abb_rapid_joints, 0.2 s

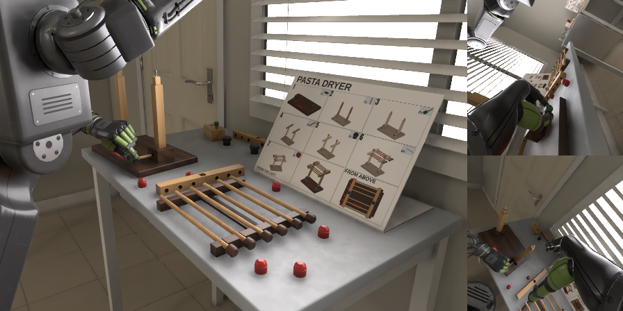R joints 124 29 -62 127 104 -112 100, 287 -73 415, 0 0 -100, 100 0 0, 96, tips 15 -12 123, 21 106 124, 4 106 125, -13 107 122, -28 104 102. L joints 41 45 -77 115 -69 23 87, 328 -31 47, 28 -60 -74, 35 79 -51, 5, tips 16 -33 124, 16 -60 125, 7 -45 63, -10 -43 56, -22 -42 51. Torso joints 470. Base. Camera -458 -723 401, 85 41 -33, 44 -90 0
T_ROB_R: MoveAbsJ [123.8,28.7,-62.3,126.9,104.1,-112.5,100.2], vmax, fine, tool0;
T_ROB_R: g_MoveTo 96.0;
T_ROB_R: Set_thumb [14.9,-11.9,123.1];
T_ROB_R: Set_index [21.1,105.6,124.2];
T_ROB_R: Set_middle [3.9,106.2,125.3];
T_ROB_R: Set_ring [-12.6,106.7,121.6];
T_ROB_R: Set_little [-28.2,104.3,102.2];
T_ROB_L: MoveAbsJ [41.4,45.2,-77.3,115.1,-68.7,22.7,87.4], vmax, fine, tool0;
T_ROB_L: g_MoveTo 4.6;
T_ROB_L: Set_thumb [16.1,-32.9,123.7];
T_ROB_L: Set_index [16.2,-60.0,125.0];
T_ROB_L: Set_middle [6.7,-45.0,62.7];
T_ROB_L: Set_ring [-10.0,-43.1,55.9];
T_ROB_L: Set_little [-22.0,-41.6,50.5];
Set_torso [470.1];
Set_base [0.0,0.0,0.0];

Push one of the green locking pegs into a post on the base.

T_ROB_R: MoveAbsJ [123.8,28.7,-62.3,126.9,104.2,-112.5,100.3], vmax, fine, tool0;
T_ROB_L: MoveAbsJ [41.9,44.1,-76.9,113.7,-68.2,23.3,87.3], vmax, fine, tool0;
T_ROB_L: g_MoveTo 0.0;
T_ROB_L: Set_thumb [16.1,-46.9,119.7];
T_ROB_L: Set_index [18.2,-44.0,119.0];
T_ROB_L: Set_ring [-10.1,-43.3,55.8];
T_ROB_L: Set_little [-21.7,-41.6,50.4];
